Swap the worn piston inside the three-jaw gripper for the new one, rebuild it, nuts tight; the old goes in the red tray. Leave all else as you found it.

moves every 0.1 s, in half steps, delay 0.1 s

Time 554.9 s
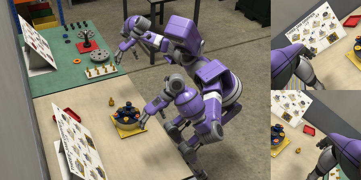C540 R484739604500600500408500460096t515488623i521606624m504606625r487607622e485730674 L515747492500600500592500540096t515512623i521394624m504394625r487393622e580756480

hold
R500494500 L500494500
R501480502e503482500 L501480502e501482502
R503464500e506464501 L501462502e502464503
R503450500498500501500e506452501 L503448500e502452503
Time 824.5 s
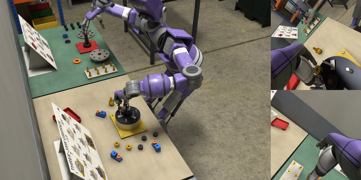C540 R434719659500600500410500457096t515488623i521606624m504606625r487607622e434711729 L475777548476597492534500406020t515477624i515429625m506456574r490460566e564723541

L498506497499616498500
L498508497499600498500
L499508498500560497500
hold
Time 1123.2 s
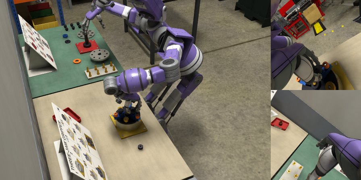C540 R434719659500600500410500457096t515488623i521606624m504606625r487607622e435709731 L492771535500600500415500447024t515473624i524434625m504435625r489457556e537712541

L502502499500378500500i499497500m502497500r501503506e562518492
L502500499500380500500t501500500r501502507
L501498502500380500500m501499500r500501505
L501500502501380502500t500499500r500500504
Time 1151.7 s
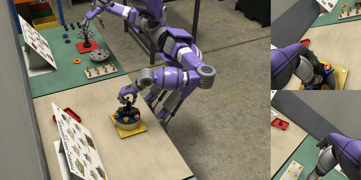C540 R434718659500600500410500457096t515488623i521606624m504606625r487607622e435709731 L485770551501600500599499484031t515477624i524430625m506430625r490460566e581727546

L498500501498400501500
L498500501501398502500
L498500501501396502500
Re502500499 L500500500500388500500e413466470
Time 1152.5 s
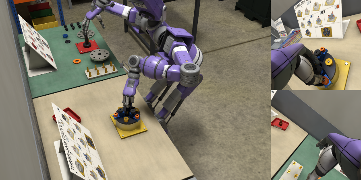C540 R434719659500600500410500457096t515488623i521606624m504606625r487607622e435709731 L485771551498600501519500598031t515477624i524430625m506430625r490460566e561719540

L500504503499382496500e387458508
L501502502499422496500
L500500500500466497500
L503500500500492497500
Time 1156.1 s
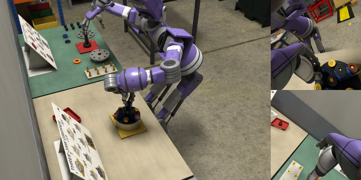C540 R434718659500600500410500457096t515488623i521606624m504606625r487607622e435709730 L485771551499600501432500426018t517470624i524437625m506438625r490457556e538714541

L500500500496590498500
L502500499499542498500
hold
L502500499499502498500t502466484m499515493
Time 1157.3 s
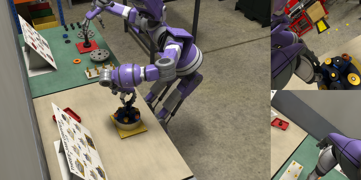C540 R434719659500600500410500457096t515488623i521606624m504606625r487607622e435709731 L485770551500600500418500442024t517473625i525434625m506435625r490457556e532712542

L500500500500380500500t499503500i499497500r500501505e578510489
L500500500500376500500r500501506
L500500500501378502500r500501506
L502500499500380503500r500501505
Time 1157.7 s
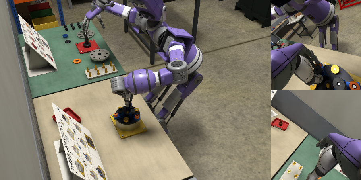C540 R434718659500600500410500457096t515488623i521606624m504606625r487607622e435709731 L485770551501600500490500400032t516477625i524430625m506430625r490459561e546714540

L503500500500380503500
L501500502501378502500
L498498501501380502500
L498498501500382503500
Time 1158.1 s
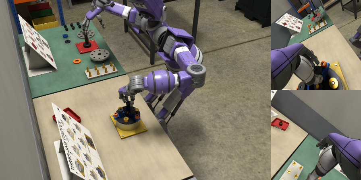C540 R434718659500600500410500457096t515488623i521606624m504606625r487607622e435709731 L485771550501600500569499428032t516477625i524430625m506430625r490459565e569722542

L500498503500394503500
L500500503500396503500
L498500501498398501500
L498498501498396501500
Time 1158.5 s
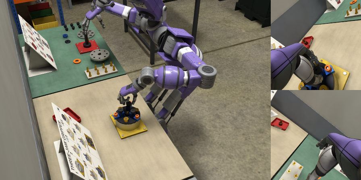C540 R434718659500600500410500457096t515488623i521606624m504606625r487607622e435709731 L485771551500600500600500496032t516477625i524430625m506430625r490459565e582727547

L498498501500396500500
L500500500500396500500
L500500500500390500500
Re502500499 L500500500498384501500e393456467
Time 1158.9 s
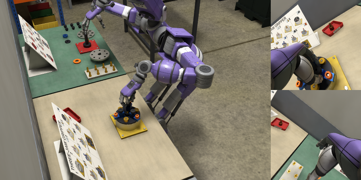C540 R434718659500600500410500457096t515488623i521606624m504606625r487607622e435709731 L485770551500600501577499564032t516477625i524430625m506430625r490459565e579725545

L498500501497380500500
L499498498498380497500e365440484
L500504500500380497500
L502502499498378497500e379460508
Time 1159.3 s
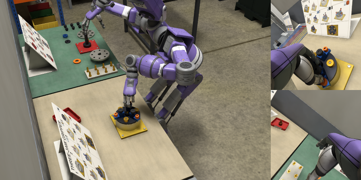C540 R434719659500600500410500457096t515488623i521606624m504606625r487607622e435709730 L485771551499600501504499600032t516477625i524430625m506430625r490459565e556716540

L501504502499406496500e416466510
L500500500499452496500
hold
hold
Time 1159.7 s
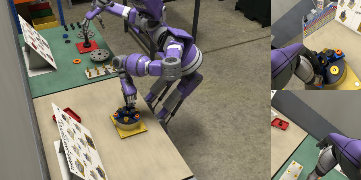C540 R434719659500600500410500457096t515488623i521606624m504606625r487607622e435710730 L485771551500600500452500588032t516477625i524430625m506430625r490459565e539710541

Lt499499500i500501500m501501500
L498502501500502500500t499494500i500505500m501505500
L498502501500506500500m500505500
L500500500500508500500t500495500i500505500m500505500
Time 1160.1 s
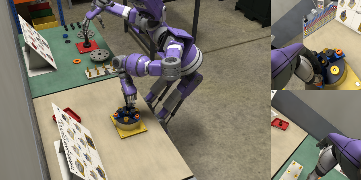C540 R434718659500600500410500457096t515488623i521606624m504606625r487607622e435710730 L485771551500600500453500588026t515474625i524433625m507433626r490459565e539710541

L500500500500508500500t500495500i500505500m500500499
L500500500500512500500t501493498i499503499m500504498
L500500500500524500500t502480493i499509497m499510496r500500498
L500500500500560500500t503469487i498515494m499516493r500500497
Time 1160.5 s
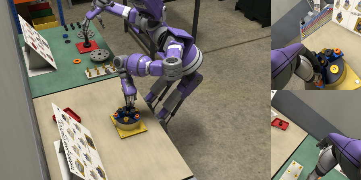C540 R434719659500600500410500457096t515488623i521606624m504606625r487607622e435710730 L485771551500600500460500592021t515471625i524435626m506434625r490459565e540710541

L500498500501596502500t502476491i498512496m499512495e589518494
L500500500501616502500t502474490i498514496m500513495r500500497
L500500500500622500500t503471488i497515495m500514494r500500497
L500500500500620500500t503468486i497517494m500516494
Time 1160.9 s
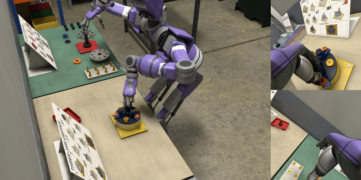C540 R434718659500600500410500457096t515488623i521606624m504606625r487607622e435709730 L485771551500600500526500597019t515469624i524436625m506436625r490459562e555714540

L500500500501620502500t503466485i497518494m500517493r500500497
L500500500500614503500
L500500500500606503500r500499497
L498500501500602500500
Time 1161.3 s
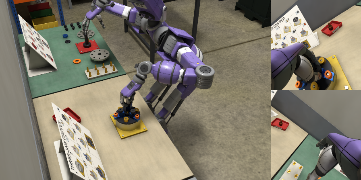C540 R434718659500600500410500457096t515488623i521606624m504606625r487607622e435710730 L485771551500600500588500547018t514469624i524436625m507436625r490459558e579726545

L498500501500604500500
L498500501501602502500r500499499
L500500503501604502500
L500500503500608500500
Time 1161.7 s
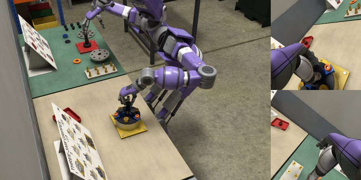C540 R434718659500600500410500457096t515488623i521606624m504606625r487607622e435709730 L485771550500600500597500476018t514470624i524437625m507436625r490458556e582727547

L500500503500612500500
L500500503500618500500
L500500503500620500500e394466479
L500502503499626498500t506466484r500499500
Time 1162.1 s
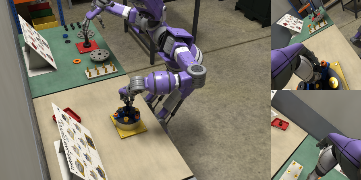C540 R434718659500600500410500457096t515488623i521606624m504606625r487607622e435709730 L485771550499600500551501414018t514470624i524437625m507436625r490458556e569722542

L500500503499626498500
L500500503500624497500e389474501
L501500502498626497500
L502500503498624497500e413476512
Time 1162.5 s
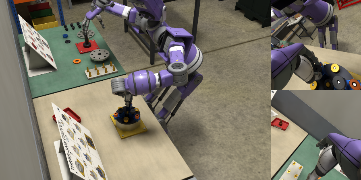C540 R434719659500600500410500457096t515488623i521606624m504606625r487607622e435709730 L485771550499600501468501405018t517470624i524436626m507437625r490457556e547717540

Re502496503 L502500503498626497500
L501500502498620497500t502465484i497517493m498514493
L503500500498584497500
L503500500498538497500
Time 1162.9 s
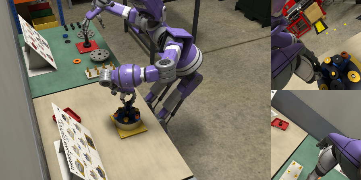C540 R434718659500600500410500457096t515488623i521606624m504606625r487607622e435709731 L485771551500600501408500461018t517470624i524436625m506438625r490457556e532713542

L503500500497510500500
Lt500466484i498518493m501513494
hold
Lt500471488i498516495m500511496
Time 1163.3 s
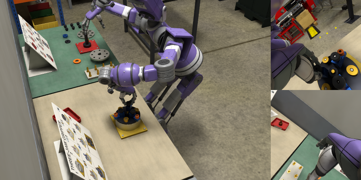C540 R434718659500600500410500457096t515488623i521606624m504606625r487607622e435709731 L485771551499600501405500469018t517469624i524436625m506438624r490457556e531713542

L503500500499498498500t500487496i498506498m499505498
L500498500499494498500t501500500i499499500m499500500
L501498502499484498500t501501500i499499500m499499500
L501496502499472498500t501501500i499498500m500499500e507494499
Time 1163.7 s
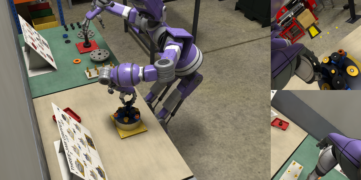C540 R434718659500600500410500457096t515488623i521606624m504606625r487607622e435709731 L485771551500600501406500467021t517471624i524435625m505436625r490457556e531713542

L502496499499440498500t500501500i499498500m500498500
L500496497497404500500t500504500i500496500m500496500
L503500498499384498500t499505500i500495500m500495500r500502504e560510489
L503500498500380500500i500498500m501496500r500503506
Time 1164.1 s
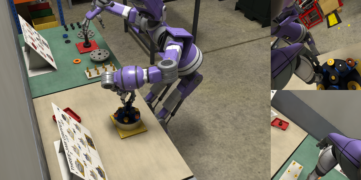C540 R434719659500600500410500457096t515488623i521606624m504606625r487607622e435709731 L485771551500600500434500425027t517475624i523431625m505434625r490457556e535714541

L502500499500378500500t499501500r500503507
L503500500500380500500r500501505
L503500500501378502500t499499500r500500504
L502498499500380503500
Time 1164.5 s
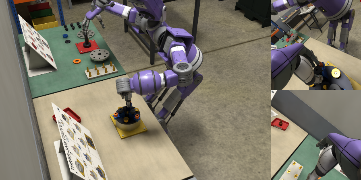C540 R434719659500600500410500457096t515488623i521606624m504606625r487607622e435709731 L485771551501600500513500401032t516477624i523430625m506431625r490460564e552717540

L502500499500376500500
L500500500500380500500
L501500502500384503500
L501498502500388503500e568530528
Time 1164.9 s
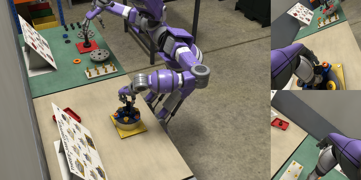C540 R434719659500600500410500457096t515488623i521606624m504606625r487607622e435709731 L485771550501600500584499445031t515476624i523430625m506431625r490460566e574724543

L501498502498394501500
L498500501498398501500
L498500501498400501500
L498500501498396501500
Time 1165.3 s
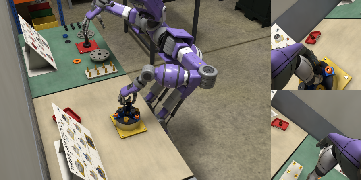C540 R434718659500600500410500457096t515488623i521606624m504606625r487607622e435709731 L485771551501600500598499517031t515476624i523430625m506431625r490460566e583728547

L498500501498394501500
Re502500499 L497500500500390500500e415462470
L497500500500384500500
L499498498499380498500e367442477
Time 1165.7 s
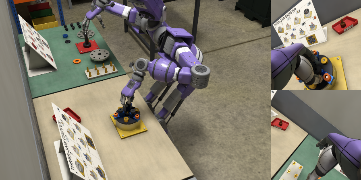C540 R434718659500600500410500457096t515488623i521606624m504606625r487607622e435709731 L485771551500600501560499580031t515476624i523430625m506431625r490460566e574724543

L501502502499376498500
L502500499498376497500e369454498
L501506502499382496500e383458510
L500502500499418496500
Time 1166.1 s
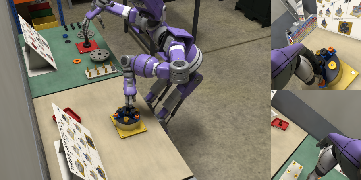C540 R434719659500600500410500457096t515488623i521606624m504606625r487607622e435709730 L485771551498600501477499597031t515476624i523430625m506431625r490460566e548714540

L500500500498462497500
hold
L503500500
Lt500498500i500502500m500501500
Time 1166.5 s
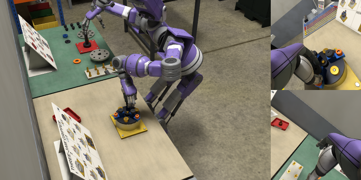C540 R434718659500600500410500457096t515488623i521606624m504606625r487607622e435710730 L485771551500600499452501588031t515476624i523430625m506431625r490460566e538711541

L500500500502502499500t500495500i500505500m500504500
L500500500502504499500
L500500500500506500500t500495500i500505500m500504500
L500500500500508500500t500496500i500501500m500504500
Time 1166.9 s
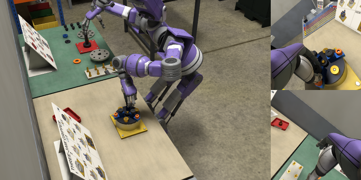C540 R434718659500600500410500457096t515488623i521606624m504606625r487607622e435710730 L485771551500600500454500589024t515472624i523434626m506434625r490460566e539711541

L500500500500512500500t500497499i500502499m500501499
L500500500500520500500t501484495i499509497m500507497r500500498
L500500500500552500500t502474490i498514496m500511495r500500497
L500500500501592502500t502476491i498513496e580514495
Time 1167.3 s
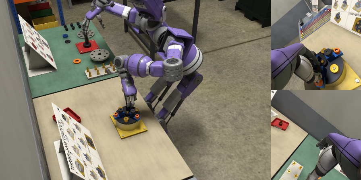C540 R434719659500600500410500457096t515488623i521606624m504606625r487607622e435710730 L485771551500600500465500594020t516470624i524435625m506435625r490460565e540711541

L500500500501614502500t502474491i498514496m500512496r500500497
L500500500501620502500t503471489i498515495m499513495r500500497
L500500500500620500500t503468486i498517494m499515494
L500500500500618500500t503467485i498518494m500515493r500500497
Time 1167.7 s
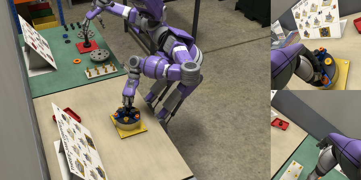C540 R434718659500600500410500457096t515488623i521606624m504606625r487607622e435710730 L485771551500600501542499591018t516469624i524436625m505436625r490460561e561717541

L500500500498614501500
L500500500500608503500m500515493r500499497
L498500501501604502500
L498500501501604502500
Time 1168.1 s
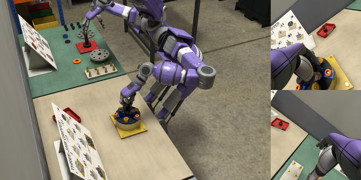C540 R434718659500600500410500457096t515488623i521606624m504606625r487607622e435710730 L485771550500600500594500535018t515469624i525436625m506436625r490459558e581727546

L498502501500604500500t505467485r500499499
L498502501500604500500
L498502501500606500500
L500502503500610500500
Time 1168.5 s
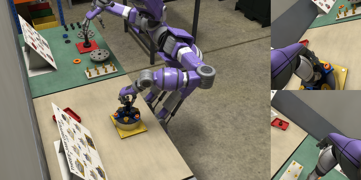C540 R434718659500600500410500457096t515488623i521606624m504606625r487607622e435710730 L485771550500600500593500462018t514469624i525437625m505436624r490458556e581727546

L500502503500618500500e411464474
L498502504500622500500
Re501500502 L498502504500624497500e384460482
L499502506500624497500
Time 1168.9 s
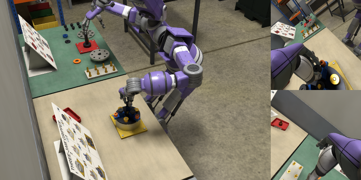C540 R434718659500600500410500457096t515488623i521606624m504606625r487607622e435709731 L485772550499600500535501406018t515469624i525437625m505437624r490458556e565721541

L501500504498624497500e388470499
L501500504499624498500e398474506
L500500503498624497500e407476512
L501500502498624497500t504466484i496517493m500513494r499499499
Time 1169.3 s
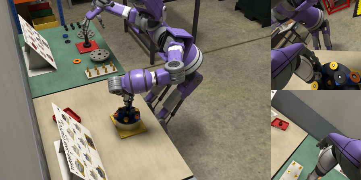C540 R434718659500600500410500457096t515488623i521606624m504606625r487607622e435709731 L485771550498600501451500413018t516469624i525437625m505437624r490458556e543715540

L501502502498624497500e440484514
L503502500498596497500
L503500500498546497500
hold
